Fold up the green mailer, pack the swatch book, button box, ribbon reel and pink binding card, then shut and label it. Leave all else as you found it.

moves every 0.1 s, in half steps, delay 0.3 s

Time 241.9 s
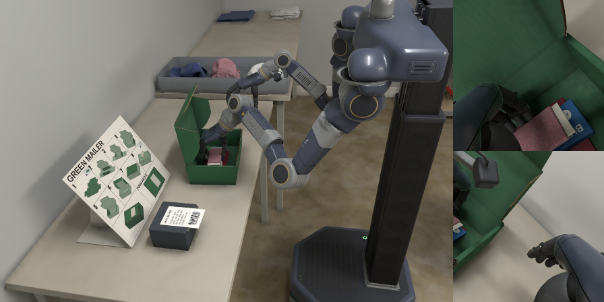C535 R502673581474596500404474495096t515491624i521601626m504603626r487604621l472603603e594686575 L473697531502600499599498489044t516484624i521425625m504425625r488426621l473412610e533673462

R434524501480472496500t499509499i500495498m500489499r500488500l500494503e459474560 L523412493t500502500i500497500m500497500r500496500l500497499
R436524502482472498500t500509500i500493499m500488500r500494500l500492503 L540402494t500503500i500496500m500496500r500495500l500496499
R437524500482472498500t500505500i500490500m500495500r500495500l500490502 L552408501500500500500t500507500i500492500m500492500r500490500l500493497
R437524500480472497500t500504500i500496500m500495500r500496500 L554410508t499511500i500488500m500487500r500486500l500492496
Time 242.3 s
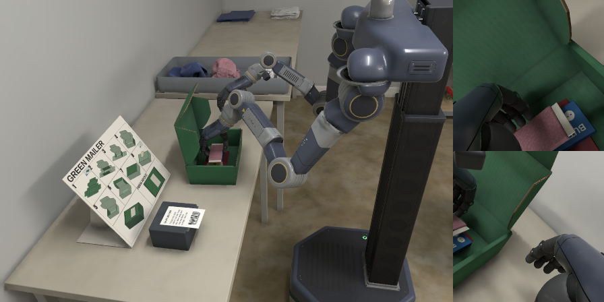C535 R488679580480596482405476479069t515506625i521591626m504589625r487588621l472595607e585681587 L476688530501600500599499489048t516486624i521423626m504423626r488425621l473410609e530671462

R439520500480472497500t500503500i500496500l500495500 L551410513t499508500m500490500
R451516500485478499500t500503500i500498500m500498500 L534428511l499495498
R466510499489486501500t501514498i500492499m500496499 L518448508499500497500l499498499
R473508497492490499500t500503500i500498500m500499500 L513452511501502498500l499500500e444434492
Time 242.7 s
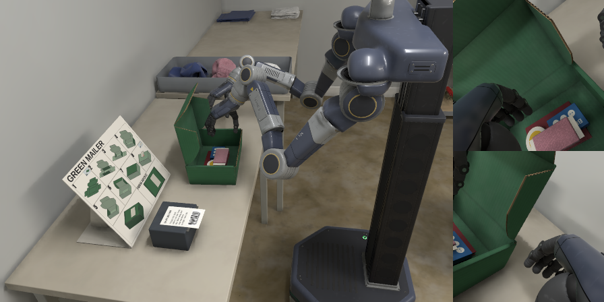C535 R474684580489593464411475462055t515512625i521583626m504581625r487582621l472585609e572673596 L487668531501600500599499489070t515496625i521411626m504410626r488411622l473405607e525665469

R473508497494490500500t500496500m500501500 L512458508501500498500l500503501e422404461
R470510494492488499500 L508456503l500504502e432398471
R465516484492486499500t500496500i500501500 L508430515499500497500e441382493
R465520473492488499500 L506406525499500496500e452364511
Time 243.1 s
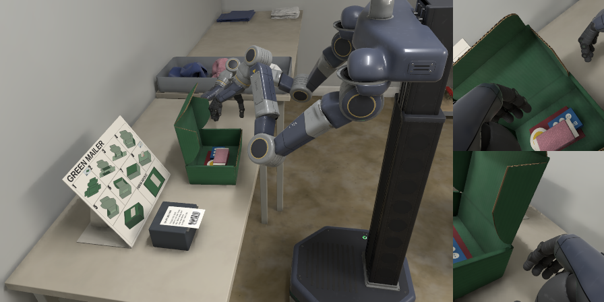C535 R466687580494590456415472455049t515516624i521579626m504580625r487581621l472583609e564667598 L490656534502600499599498489073t515497625i521410626m504409626r488409621l473405607e514652468

R469518460494492500500 L506400527e469370517
R477518448 L495408526e484390516
R483518444 L473428525501502498500e493408508
R487518451 L446450524e499422497
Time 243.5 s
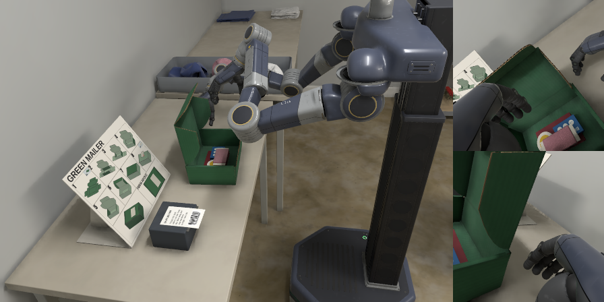C535 R459692572499587450419470449052t515513624i521580626m504581625r487581621l472583609e554661596 L490637540504600499599496489073t515497625i521410626m504409626r488409621l472407608e503624469

R492512472 L417474521e501440496
L399492519e503464503
R503498499 L394498521e506482519
L394500521
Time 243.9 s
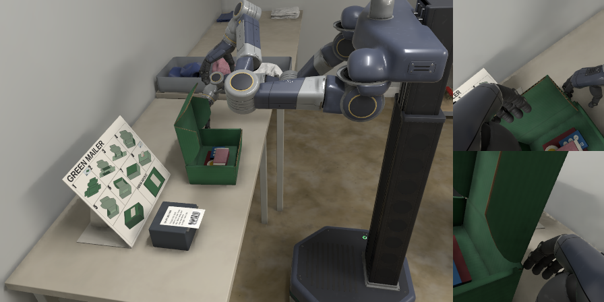C535 R456695564499587451419470450052t515513624i521580626m504581625r487581621l472583609e552662592 L479627545505600498599495489073t515497625i521410626m504409626r488409621l472407608e503606470

L393498517
L403506512
L429528505
L457538502
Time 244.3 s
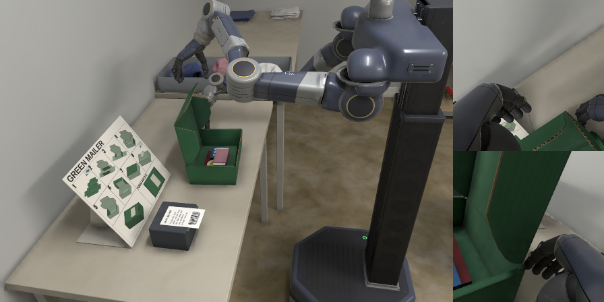C535 R456695564498587451419470450052t515513624i521580626m504581625r487581621l472583609e552662592 L455627550506600499599494489073t515497625i521410626m504409626r488409621l472407608e505602478

L482526498
L497510497
hold
hold
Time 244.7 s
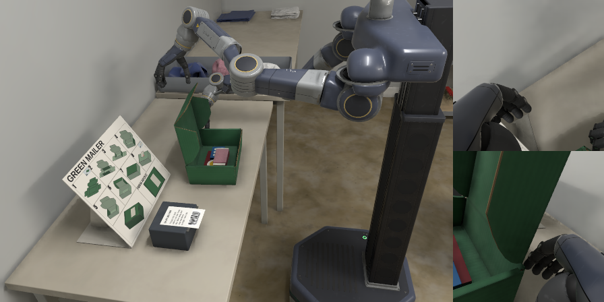C535 R456695564498587451419470450052t515513624i521580626m504581625r487581621l472583609e552662592 L444632551505600499599495489073t515497625i521410626m504409626r488409621l472407608e507603483

hold
hold
L503500497
R503496497
hold
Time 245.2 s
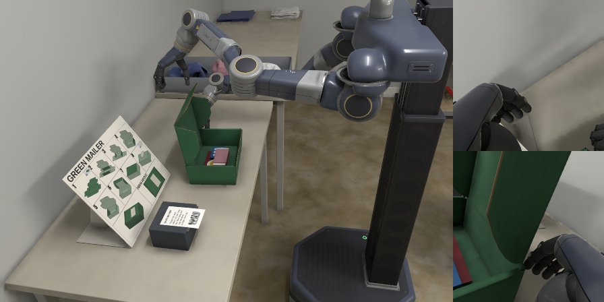C535 R456695564498587451419470450052t515513624i521580626m504581625r487581621l472583609e552662592 L443633551505600499599495489073t515497625i521410626m504409626r488409621l472407608e506604483

R503498499
hold
L505500497t500499500i500501500m500501500r500502500l500501501
L516508497t500495500i500502500l500502501
L534520494500498500500t501500500i500501500r500501500
L550522489t500494500i500503500m500502499r500501500
